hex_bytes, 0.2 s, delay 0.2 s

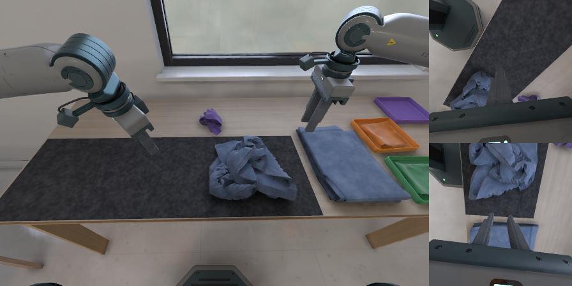R 295 382 415, 0 100 0, 7 0 100, 34. L -175 389 316, 12 99 12, -71 0 71, 0. Base. Head 0 49. Camera 649, 0 75 66, 100 0 0

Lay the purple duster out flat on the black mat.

7FF7F97FC800800800BC28047FA7FC800800800FF880EAC77FF800800
